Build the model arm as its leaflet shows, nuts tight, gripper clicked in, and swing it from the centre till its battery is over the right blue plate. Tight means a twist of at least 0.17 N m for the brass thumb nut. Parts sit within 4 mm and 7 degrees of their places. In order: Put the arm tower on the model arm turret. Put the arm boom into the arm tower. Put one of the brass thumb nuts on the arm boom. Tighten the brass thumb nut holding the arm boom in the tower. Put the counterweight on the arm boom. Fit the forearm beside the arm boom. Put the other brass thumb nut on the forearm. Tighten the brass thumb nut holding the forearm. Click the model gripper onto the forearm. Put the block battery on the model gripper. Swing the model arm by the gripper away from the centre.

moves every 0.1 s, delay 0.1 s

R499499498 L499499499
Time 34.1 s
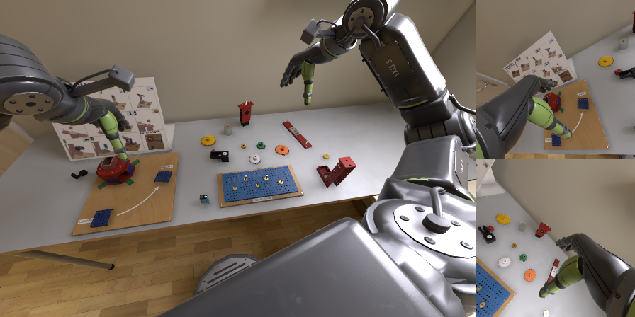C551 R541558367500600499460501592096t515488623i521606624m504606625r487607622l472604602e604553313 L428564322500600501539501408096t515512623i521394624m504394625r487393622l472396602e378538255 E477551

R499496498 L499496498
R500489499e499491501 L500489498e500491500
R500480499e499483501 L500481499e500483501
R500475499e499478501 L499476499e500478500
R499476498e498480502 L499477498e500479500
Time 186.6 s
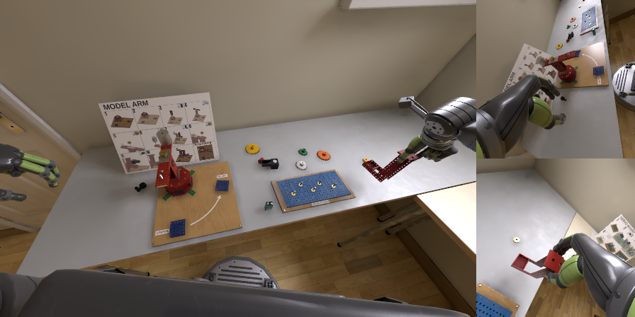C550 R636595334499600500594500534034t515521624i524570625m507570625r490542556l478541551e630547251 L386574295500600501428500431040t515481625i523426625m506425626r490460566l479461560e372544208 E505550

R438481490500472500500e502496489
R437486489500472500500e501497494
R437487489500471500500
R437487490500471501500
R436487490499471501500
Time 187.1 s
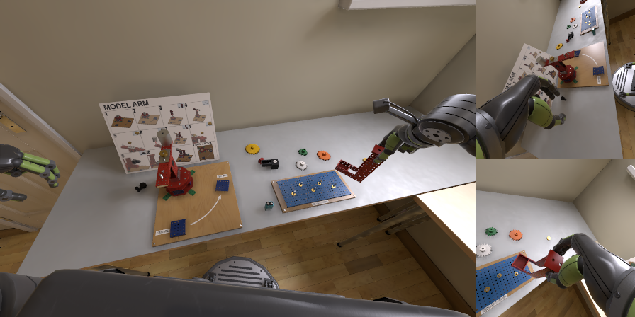C550 R602586329500600501564499577034t515521624i524570625m507570625r490542556l478541551e631544247 L386574295500600501428500431040t515481625i523426625m506425626r490460566l479461560e372544208 E505550

R436487490499471501500
R435487490500471501500
R436487490500471501500e493490523
R436487490500471501500e490486527
R436487490499471502500
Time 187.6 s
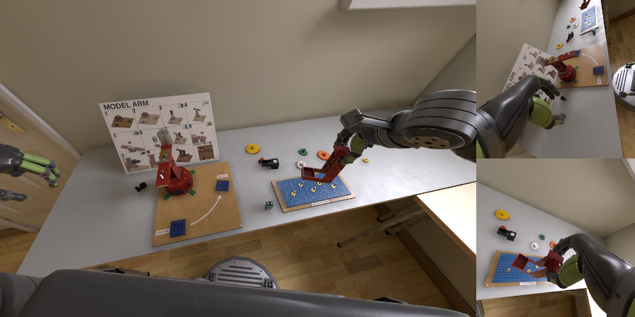C550 R568579323499600500516500599034t515521624i524570625m507570625r490542556l478541551e629541256 L386574295500600501428500431040t515481625i523426625m506425626r490460566l479461560e372544208 E505550

R436486490499471502500
R436486490500472501500
R436487490500472501500e476485539
R436487490499471501500e472485539
R437486490499471501500e467487539
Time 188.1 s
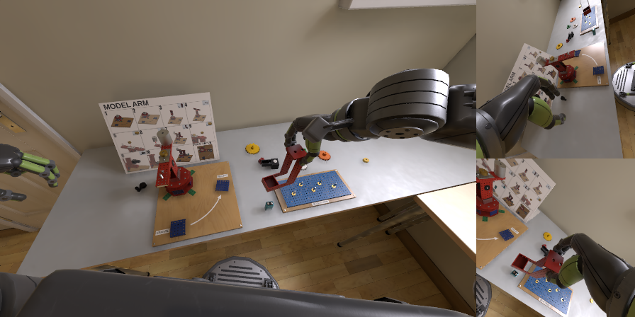C550 R533572317499600499463500593034t515521624i524570625m507570625r490542556l478541551e619533275 L386574295500600501428500431040t515481625i523426625m506425626r490460566l479461560e372544208 E505550

R437486489499471502500e462488537
R437486489500472502500e458491536
R437486489500472501500e454494535
R437486490499472501500e450497533
R438486490499472501500e447498529
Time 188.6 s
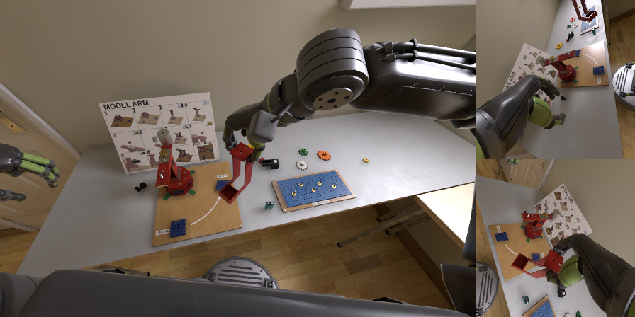C550 R498564311499600497420501560034t515521624i524570625m507570625r490542556l478541551e597527296 L386574295500600501428500431040t515481625i523426625m506425626r490460566l479461560e373543208 E505550

R438486490499472502500e445499524
R438486490500472502500
R438488489500471501500
R438494489499472501500t504526493i498487497m499487496r500501499l500501500e432507511
R443512489499474501500e441502503
